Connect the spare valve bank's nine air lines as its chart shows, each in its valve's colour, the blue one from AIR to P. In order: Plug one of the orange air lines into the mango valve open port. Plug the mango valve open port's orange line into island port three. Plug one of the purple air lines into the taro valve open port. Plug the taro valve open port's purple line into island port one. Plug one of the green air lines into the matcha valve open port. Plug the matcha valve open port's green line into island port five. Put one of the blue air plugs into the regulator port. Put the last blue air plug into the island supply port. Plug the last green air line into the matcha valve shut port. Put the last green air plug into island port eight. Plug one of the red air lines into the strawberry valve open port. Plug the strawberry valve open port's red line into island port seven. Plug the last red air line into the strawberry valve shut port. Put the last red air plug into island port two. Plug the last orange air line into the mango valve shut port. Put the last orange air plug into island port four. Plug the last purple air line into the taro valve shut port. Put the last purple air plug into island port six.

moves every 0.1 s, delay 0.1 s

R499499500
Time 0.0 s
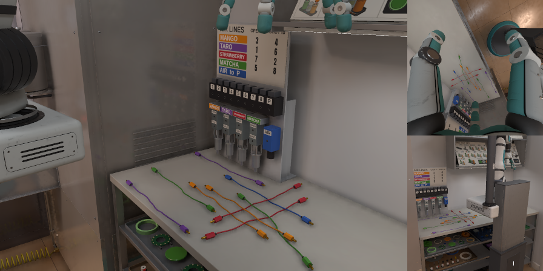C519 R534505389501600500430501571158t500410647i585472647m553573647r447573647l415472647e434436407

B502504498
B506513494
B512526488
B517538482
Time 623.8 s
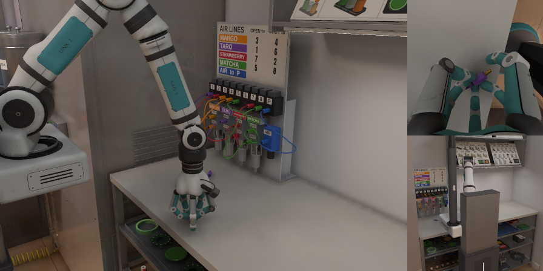C519 R497643482500600500404500527022t500483637i543486647m511519637r490513648l489497646e454488473

Rt500499503m504506504r500500499
Rt500507498m498502501l500500501
Rt500508496m496499500
Rm497498499
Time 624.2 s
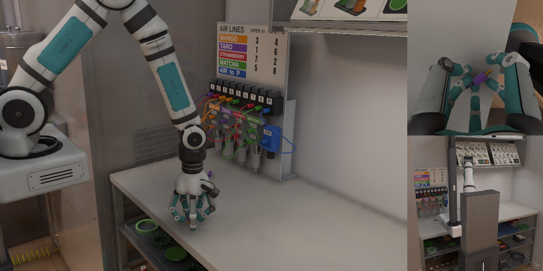C519 R497643482500600500404500527029t500480641i543486647m516525642r490513647l488497646e454488473

hold
Rm499499500
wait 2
Rt500492507m497492502
hold
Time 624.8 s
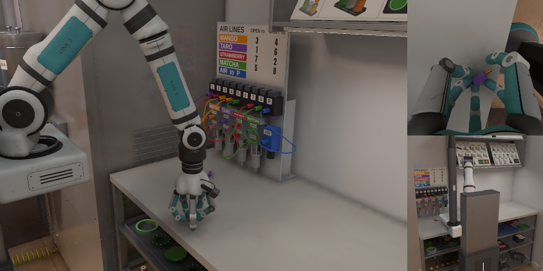C519 R497643482500600500404500527026t500482640i543486647m515524641r490514647l488497647e454488473

Rm498495502
Rm501500503
Rm502502503
hold
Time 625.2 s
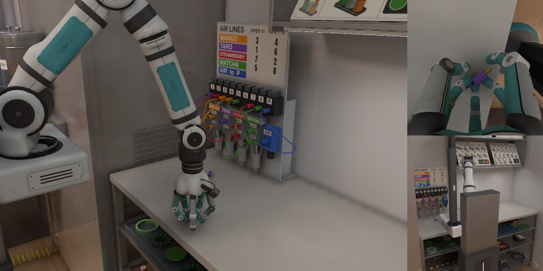C519 R497643482500600500404500527028t500474647i543486647m514519645r490514647l488497647e454488473

hold
hold
hold
R499499500497500500500
R499499501493500500500
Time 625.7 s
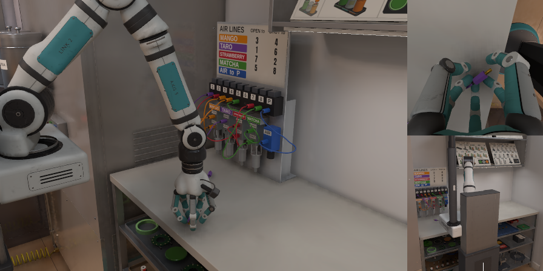C519 R497643482500600499404500528029t500474647i543486647m515520647r490514647l488497647e454488473

R499499502488500500500
R500499502485500500500
R500499503484500499500
R499499503483500499500
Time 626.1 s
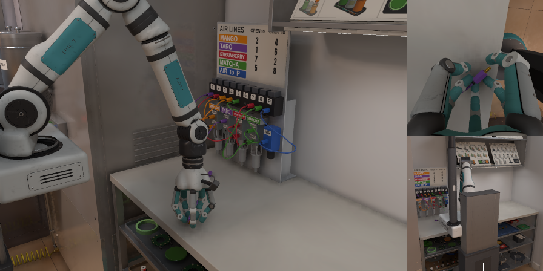C519 R497642482500598481404505527029t500474647i543486647m515520647r490514647l488497647e454489479

R500499503483500499500
R499500502483500499500
R499499502483500499500
R500499503484500499500
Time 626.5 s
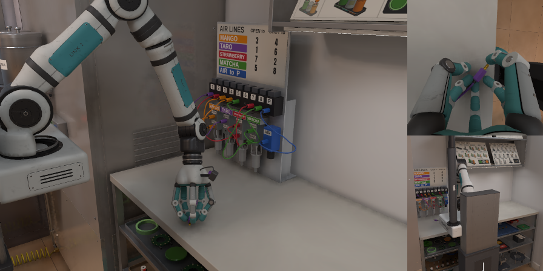C519 R497642483501590456404513524029t500474647i543486647m515520647r490514647l488497647e455494489

R500500503485500499500
R499501502487500500500
R499500501490500500500
R499499500493500499500
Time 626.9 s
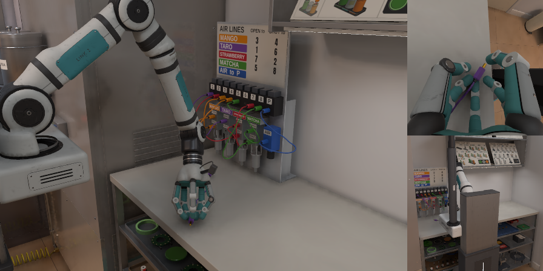C519 R497642484502579438404519521029t500474647i543486647m515520647r490514647l488497647e457501498

R499499499496499500500
R500500499
R500500499500500500500
hold
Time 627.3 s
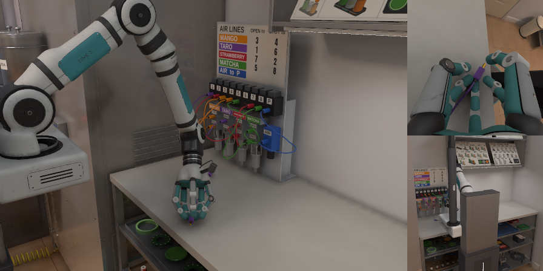C519 R497642484503575434404520519029t500474647i543486647m515520647r490514647l488497647e458503501

hold
Rt500510500i490503500m495493501
Rt500512500i492502502
Ri492502502m495493500
Ri492503502m495493500
